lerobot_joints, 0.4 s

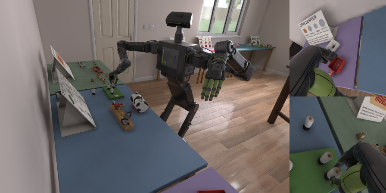R joints 84 62 -104 125 -135 99 -53, 413 -326 74, 2 -2 -100, 50 -87 2, 8, tips 15 31 124, 15 62 125, 6 45 63, -10 42 56, -22 41 51. L joints 72 87 -41 101 73 -84 30, 443 520 331, 8 3 -100, -94 -34 -9, 96, tips 15 12 123, 21 -106 124, 4 -106 125, -13 -107 122, -28 -104 102. Torso joints 455. Base. Camera 1120 835 650, -61 -65 -46, -75 66 6
{"right_j1.pos": 83.9, "right_j2.pos": 61.6, "right_j3.pos": -103.5, "right_j4.pos": 124.8, "right_j5.pos": -134.5, "right_j6.pos": 99.0, "right_j7.pos": -53.3, "right_grip.pos": 8, "right_thumb_x.pos": 15.0, "right_thumb_y.pos": 30.7, "right_thumb_z.pos": 123.7, "right_index_x.pos": 15.3, "right_index_y.pos": 62.3, "right_index_z.pos": 124.9, "right_middle_x.pos": 6.4, "right_middle_y.pos": 45.3, "right_middle_z.pos": 62.6, "right_ring_x.pos": -10.0, "right_ring_y.pos": 42.3, "right_ring_z.pos": 56.2, "right_little_x.pos": -21.6, "right_little_y.pos": 41.4, "right_little_z.pos": 51.2, "left_j1.pos": 71.6, "left_j2.pos": 86.9, "left_j3.pos": -41.0, "left_j4.pos": 100.5, "left_j5.pos": 72.5, "left_j6.pos": -84.2, "left_j7.pos": 29.7, "left_grip.pos": 100, "left_thumb_x.pos": 15.0, "left_thumb_y.pos": 12.0, "left_thumb_z.pos": 123.1, "left_index_x.pos": 21.1, "left_index_y.pos": -105.6, "left_index_z.pos": 124.2, "left_middle_x.pos": 4.0, "left_middle_y.pos": -106.2, "left_middle_z.pos": 125.3, "left_ring_x.pos": -12.5, "left_ring_y.pos": -106.9, "left_ring_z.pos": 121.5, "left_little_x.pos": -28.1, "left_little_y.pos": -104.4, "left_little_z.pos": 102.2, "t1.pos": 455.1, "forward.pos": 0.0, "left.pos": 0.0, "turn_left.pos": 0.0}

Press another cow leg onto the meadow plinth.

{"right_j1.pos": 82.4, "right_j2.pos": 62.0, "right_j3.pos": -104.1, "right_j4.pos": 124.6, "right_j5.pos": -136.2, "right_j6.pos": 97.4, "right_j7.pos": -52.4, "right_grip.pos": 0, "right_thumb_x.pos": 17.0, "right_thumb_y.pos": 46.2, "right_thumb_z.pos": 119.0, "right_index_x.pos": 18.4, "right_index_y.pos": 47.8, "right_index_z.pos": 120.1, "right_middle_x.pos": 6.4, "right_middle_y.pos": 45.3, "right_middle_z.pos": 62.5, "right_ring_x.pos": -10.4, "right_ring_y.pos": 41.8, "right_ring_z.pos": 56.7, "right_little_x.pos": -21.2, "right_little_y.pos": 41.4, "right_little_z.pos": 51.2, "left_j1.pos": 71.6, "left_j2.pos": 86.9, "left_j3.pos": -41.0, "left_j4.pos": 100.5, "left_j5.pos": 72.5, "left_j6.pos": -84.2, "left_j7.pos": 29.6, "left_grip.pos": 100, "left_thumb_x.pos": 15.0, "left_thumb_y.pos": 12.0, "left_thumb_z.pos": 123.1, "left_index_x.pos": 21.1, "left_index_y.pos": -105.6, "left_index_z.pos": 124.2, "left_middle_x.pos": 4.0, "left_middle_y.pos": -106.2, "left_middle_z.pos": 125.3, "left_ring_x.pos": -12.6, "left_ring_y.pos": -106.9, "left_ring_z.pos": 121.5, "left_little_x.pos": -28.2, "left_little_y.pos": -104.4, "left_little_z.pos": 102.2, "t1.pos": 455.0, "forward.pos": 0.1, "left.pos": -0.1, "turn_left.pos": 0.0}
